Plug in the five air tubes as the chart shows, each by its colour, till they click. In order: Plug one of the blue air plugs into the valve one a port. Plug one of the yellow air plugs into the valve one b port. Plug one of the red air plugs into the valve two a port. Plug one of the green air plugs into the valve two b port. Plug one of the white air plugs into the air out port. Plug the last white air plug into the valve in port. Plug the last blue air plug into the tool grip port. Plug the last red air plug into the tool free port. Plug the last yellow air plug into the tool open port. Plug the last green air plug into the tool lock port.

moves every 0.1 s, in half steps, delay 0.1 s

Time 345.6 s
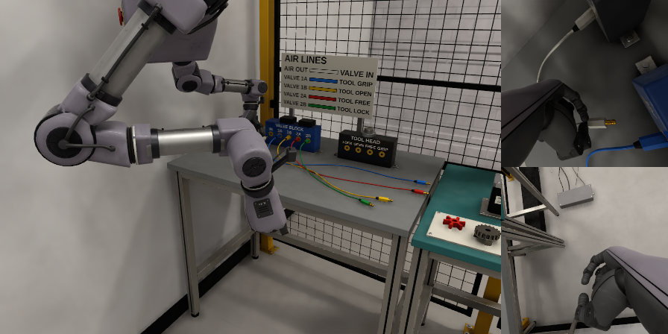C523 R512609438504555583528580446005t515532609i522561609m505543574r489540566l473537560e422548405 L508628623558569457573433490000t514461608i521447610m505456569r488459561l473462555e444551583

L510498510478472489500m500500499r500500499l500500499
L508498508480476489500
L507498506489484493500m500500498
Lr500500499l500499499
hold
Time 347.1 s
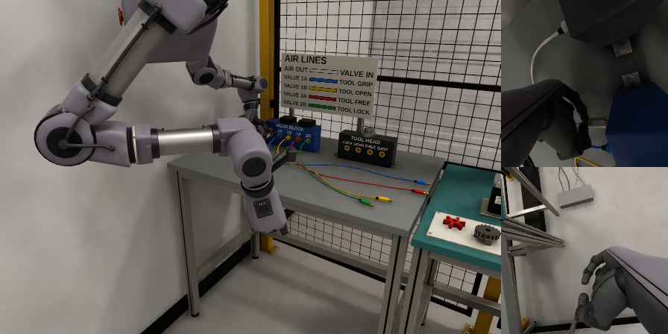C523 R512609438504555583528580446005t515532609i522561609m505543574r489540566l473537560e422548405 L514627631571558460566426511000t514461608i521447610m505456567r488459559l472461553e458547587

L505500505
L503500505507506497500
L503498505514512493500t502494498m500499498r500499498l500500499
L503498507519514490500t503494497i500506496l500499498
L504498509519514490500t503493497i500507496m500499498r500499498
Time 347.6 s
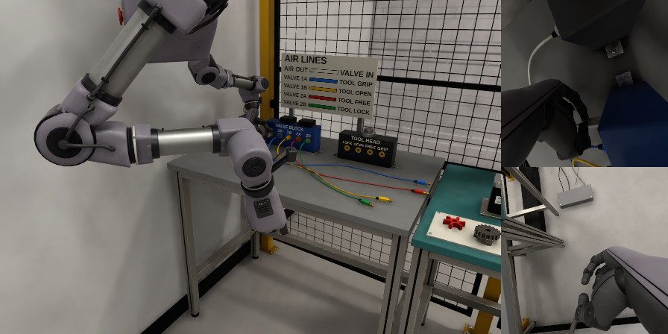C523 R512609438504555583528580446005t515532609i522561609m505543574r489540566l473537560e422548405 L515628632571558460565424503000t514461608i521447610m505456565r488458558l472461553e455548586

L506496510517514489500t502494497m500500498
L508494512514512491500t502493496
L508494512510506494500t502491496i499509495m500500499r500500499
L511492515t503490495i499510494l500500499
L512488517
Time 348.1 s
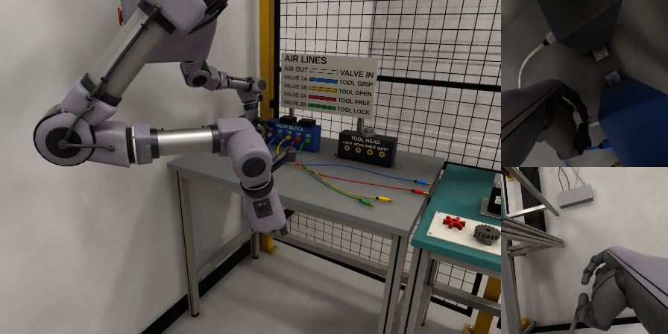C523 R512609438504555583528579446005t515532609i522561609m505543574r489540566l473537560e422548405 L515628633571558460559420488000t514461609i521447610m505455563r488457556l472460551e452549586

L512484517t503489494i499512493
L512482519t503488494i499512492
L510486519t503488493i499513491
L508490518t503488493
L508494518
